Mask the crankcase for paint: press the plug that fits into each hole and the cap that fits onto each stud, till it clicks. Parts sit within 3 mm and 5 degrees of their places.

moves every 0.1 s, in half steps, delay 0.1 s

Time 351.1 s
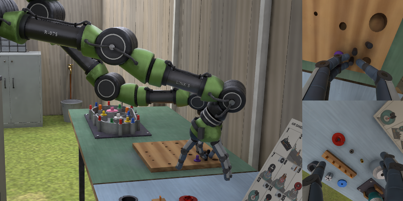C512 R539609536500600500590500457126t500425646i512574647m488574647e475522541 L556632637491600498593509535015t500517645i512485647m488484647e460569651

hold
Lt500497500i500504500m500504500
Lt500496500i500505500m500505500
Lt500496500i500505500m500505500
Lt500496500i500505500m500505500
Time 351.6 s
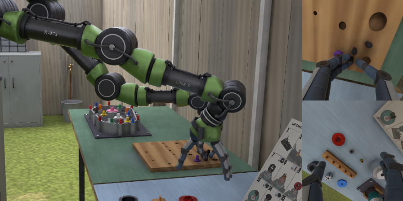C512 R539609536500600500590500457126t500425646i512574647m488574647e475522541 L556632636492600498593509535011t500515645i512487647m488487647e460569651

Lt500496500i500505500m500505500
Lt500496500i500506500m500505500
Lt500499500i500501499m500501499
Lt500497498i500503498m500503498
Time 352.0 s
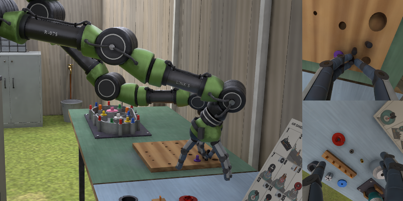C512 R539609536500600500590500457126t500425646i512574647m488574647e475522541 L556632636492600498593509535003t500511646i512491647m488491647e460569651

Lt500497498
Lt500496498i500504498m500503499
Li500504499
hold
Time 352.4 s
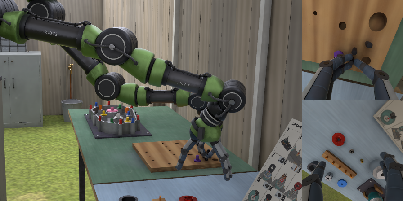C512 R539609536500600500590500457126t500425646i512574647m488574647e475522541 L556632636492600498593509535001t500510645i512492647m488492646e460569651

hold
L497492503
L497486503
L499476501
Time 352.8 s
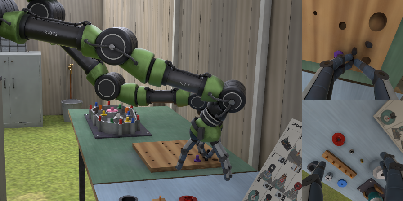C512 R539609536500600500590500457126t500425646i512574647m488574647e475522541 L556632636492600498593509535001t500510645i512492647m488493646e460569651

L499468499
L499458499
L497450500
L494440503
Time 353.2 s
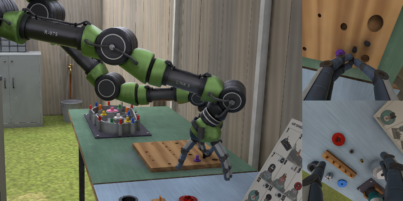C512 R539609536500600500590500457126t500425646i512574647m488574647e475522541 L557627636492600498593509535001t500510645i512492647m488493646e460569651

L492434509
L482430525500494500500
L472432545500490500500
L458440571500482500500
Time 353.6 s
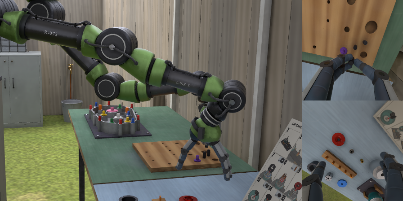C512 R539609536500600500590500457126t500425646i512574647m488574647e475522541 L556617638492600498593508536001t500510645i512492647m488493646e459570651

L448454591500478500500
L438466609501474501500
L433476618501472501500
L433480624501472501500
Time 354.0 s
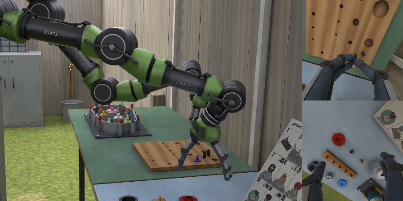C512 R539609536500600500590500457126t500425646i512574647m488574647e475522541 L548609650493600497588508546001t500510645i512492647m488493646e454575657

L433484627501472501500
L436486629500472503500
L438490631500470503500
L439496629500470500500
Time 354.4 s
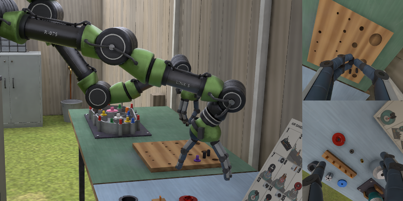C512 R539609536500600500590500457126t500425646i512574647m488574647e475522541 L538606671493600496580508560001t500510645i512492647m488493646e447581665

L437502628500470500500
L437504628501472501500
L435504628501472501500
L432500625501472501500
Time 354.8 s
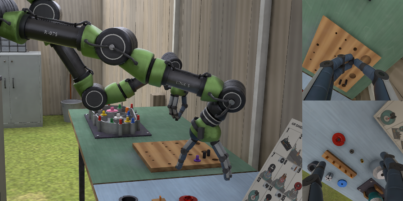C512 R539609536500600500590500457126t500425646i512574647m488574647e475522541 L528606692494600494569508572001t500510645i512492647m488493646e441585672

L427496621501470501500
L429496620501470501500
L430498621501470501500
L430500624500472500500
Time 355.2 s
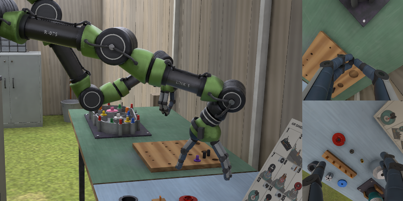C512 R539609536500600500590500457126t500425646i512574647m488574647e475522541 L517606712494600493556509582001t500510645i512492647m488493646e436587679

L430500627501472499500
L432500625503472500500i500505498m500501500
L432502625503470500500
L430504621501470501500
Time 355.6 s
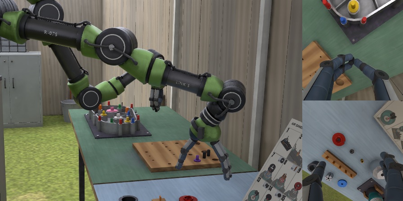C512 R539609536500600499590500457126t500425646i512574647m488574647e475522541 L506607733496600493542509590001t500510645i512492647m488493646e432587685

L429506620501470501500
L431502617501472501500
L436500612501474501500
L444498604501476499500
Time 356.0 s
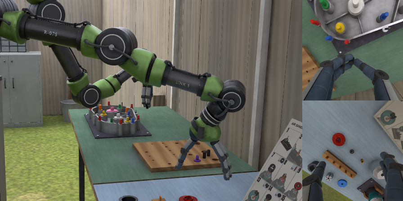C512 R539609536500600499590500457126t500425646i512574647m488574647e475522541 L495608752496600492526509596001t500510645i512492647m488492647e430586693

L452498592501478499500
L456498576501482499500
L458498565501484501500
L463500553501486501500
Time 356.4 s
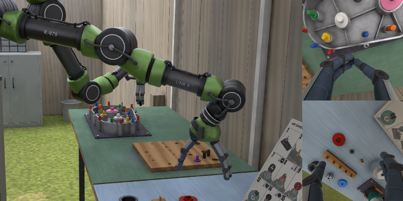C512 R539609536500600499590500457126t500425646i512574647m488574647e475522541 L487608768498600492514509599001t500510645i512492647m488492647e429584700

L469504545501488501500
L477510536500490500500
L484512529
L492516517501496499500
